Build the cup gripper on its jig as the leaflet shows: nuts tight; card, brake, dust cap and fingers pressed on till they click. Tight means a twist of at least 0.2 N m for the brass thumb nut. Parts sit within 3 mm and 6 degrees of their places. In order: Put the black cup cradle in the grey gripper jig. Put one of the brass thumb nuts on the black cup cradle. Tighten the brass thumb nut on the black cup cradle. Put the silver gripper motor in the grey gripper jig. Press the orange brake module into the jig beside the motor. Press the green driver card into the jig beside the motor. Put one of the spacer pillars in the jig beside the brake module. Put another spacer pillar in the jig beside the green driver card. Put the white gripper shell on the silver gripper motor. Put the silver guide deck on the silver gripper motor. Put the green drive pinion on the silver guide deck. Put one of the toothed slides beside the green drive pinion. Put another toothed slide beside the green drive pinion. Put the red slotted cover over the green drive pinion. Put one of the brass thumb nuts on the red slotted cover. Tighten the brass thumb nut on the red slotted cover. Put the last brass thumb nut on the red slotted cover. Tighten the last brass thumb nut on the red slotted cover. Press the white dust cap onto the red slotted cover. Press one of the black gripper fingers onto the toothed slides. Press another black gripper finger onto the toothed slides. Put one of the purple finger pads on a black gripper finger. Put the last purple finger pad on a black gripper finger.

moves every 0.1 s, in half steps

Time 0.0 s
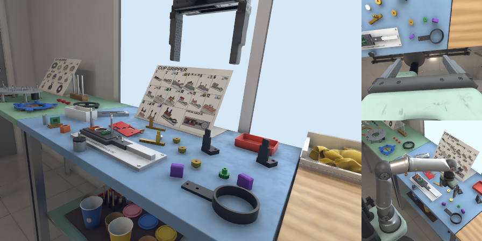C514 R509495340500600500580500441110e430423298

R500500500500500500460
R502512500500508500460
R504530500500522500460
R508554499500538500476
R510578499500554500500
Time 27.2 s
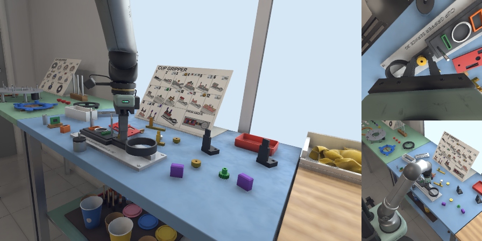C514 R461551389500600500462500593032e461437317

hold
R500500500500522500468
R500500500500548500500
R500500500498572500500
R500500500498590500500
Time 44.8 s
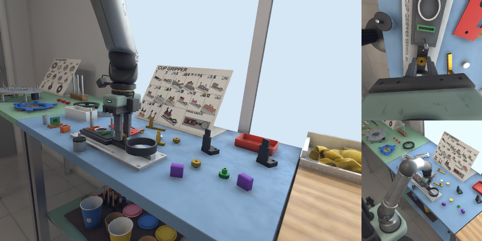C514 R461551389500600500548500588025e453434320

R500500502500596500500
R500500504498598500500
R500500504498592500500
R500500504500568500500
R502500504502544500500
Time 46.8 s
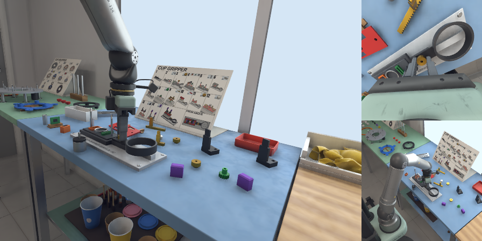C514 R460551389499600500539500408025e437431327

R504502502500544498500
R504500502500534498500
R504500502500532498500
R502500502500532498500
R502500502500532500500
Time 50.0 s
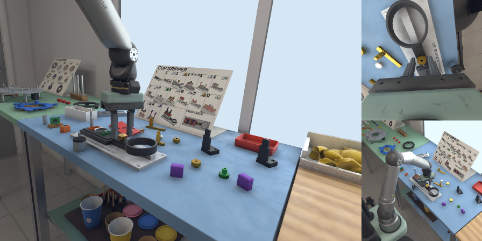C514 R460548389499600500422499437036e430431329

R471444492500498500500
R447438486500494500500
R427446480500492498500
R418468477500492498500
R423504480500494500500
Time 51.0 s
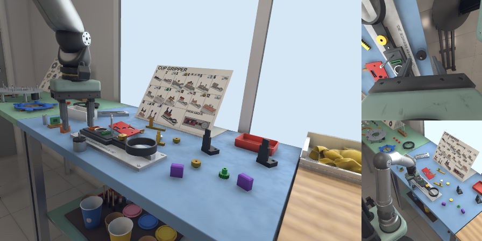C514 R432543381500600500428500430053e419424315

hold
hold
hold
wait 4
R502514502
R502528502
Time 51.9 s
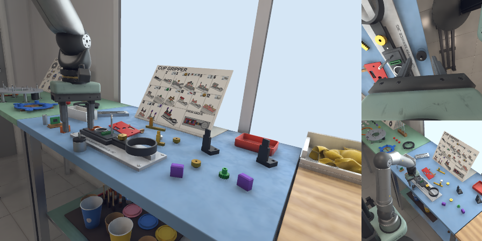C514 R432546381500600500428500430053e419425316

R500538500
R500540500
R500538500
R500532500
R500520500
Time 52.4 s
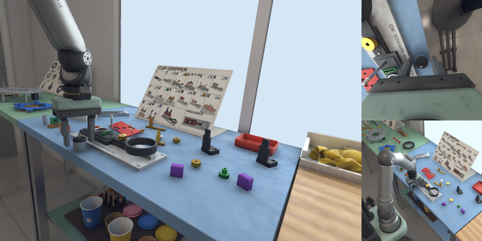C514 R432556381500600500428500430053e421427324

R500508500
hold
hold
R500500500500500500460
R500500500500500500460
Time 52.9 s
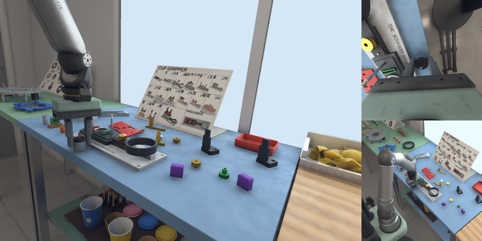C514 R432556381500600500428500430033e421428324

R500500500500500500465
hold
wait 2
R502484502
R501464506
R504450518
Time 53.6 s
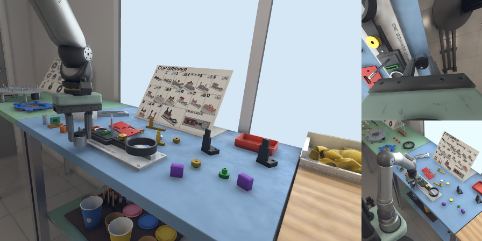C514 R432552382500600500428500430033e420427322

R509446537
R515454557
R520466572500498500500
R520486572
R517502564
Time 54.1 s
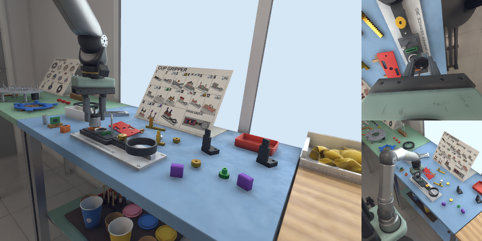C514 R437542399500600500429500430033e421429327

R510514545
R506520527
R503514512
R502506504500498500500
hold
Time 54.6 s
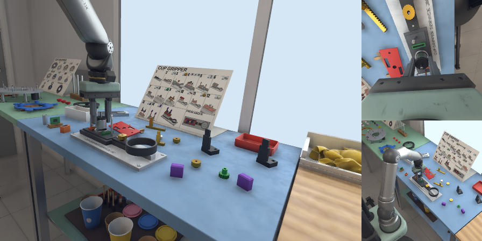C514 R438545404500600500429500429033e423432334

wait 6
R500500500
R500502500
R500504502
R500506502
R500508500
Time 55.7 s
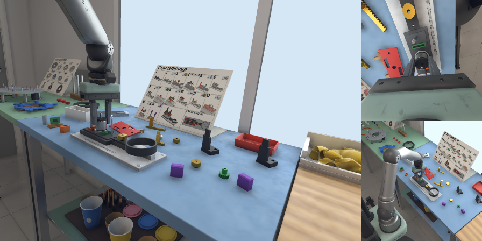C514 R438547405500600500429500429033e423433335

R498508498
R500508500
R500508500
R500506500
R500504500
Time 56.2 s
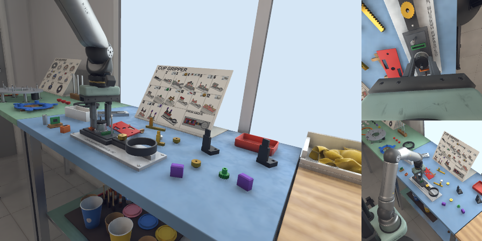C514 R438549405500600500429500429033e423433336

hold
hold
hold
R500500500500500500510
R500500500500500500509
hold
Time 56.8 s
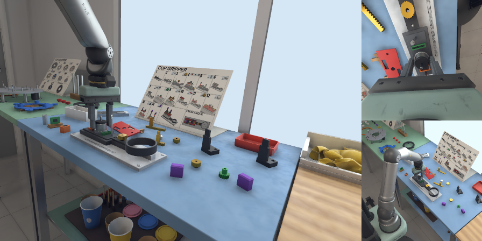C514 R438549405500600500429500429042e423433336

hold
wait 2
R500482500
R498462500500500500504
R492442501500498500500
R481434506500492500500
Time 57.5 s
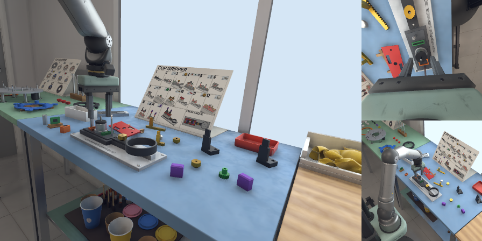C514 R437541405500600500430500429046e422431332

R455442514500482500500
R428460522500474500500
R415488527500470500500
R415514527500470500500
R422540524500472500500
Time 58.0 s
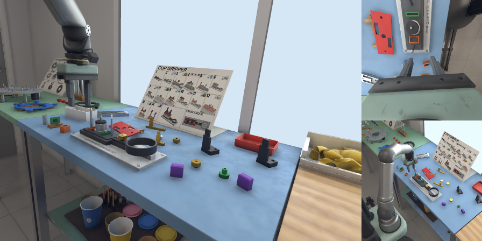C514 R416535411500600500451500413046e417431332

R432556520500476500500
R442562517500478500500
R451558516500482500500e495524540
R461544511500486502500e497520532
R475530508500492502500
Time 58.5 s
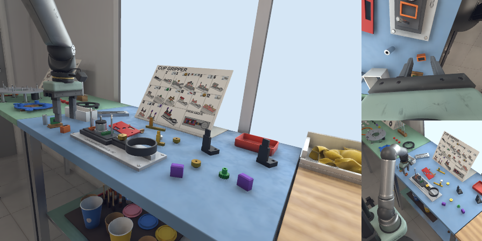C514 R403549416500600500467499406046e414437343

R486516505502496500500
R494508501502498500500
hold
hold
hold
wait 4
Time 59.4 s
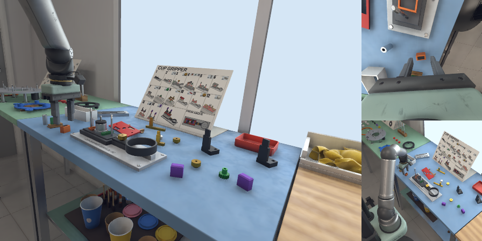C514 R401551416500600500468500405046e413438344

R502512502500496500500
R502526502500492500500
R502532500498494500500
R500528500
R500518502
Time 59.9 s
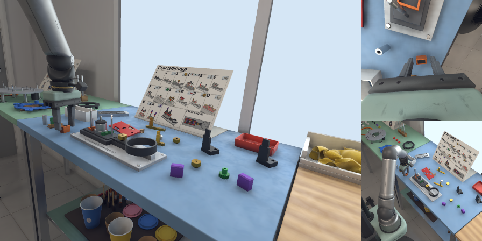C514 R401557416500600500472500404046e413441348

R500508500
hold
R500500500500500500460
R500500500500500500460
R500500500500500500466
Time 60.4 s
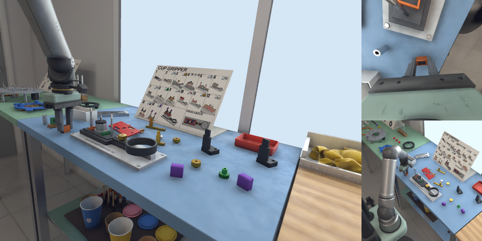C514 R401558416500600500472500404027e413441348

hold
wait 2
R504482498
R510460497500504500500
R525442494500510500500
R543432492500514500500
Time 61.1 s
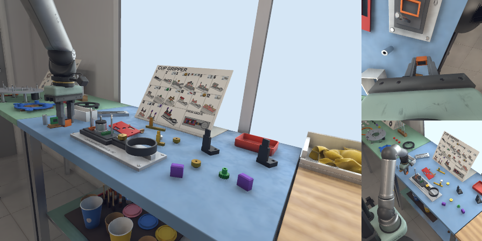C514 R403552416500600500470500405027e414438344

R555424489500516500500
R557422487500518500500
R561426487500520500500
R565436487500522500500
R565468487500522500500
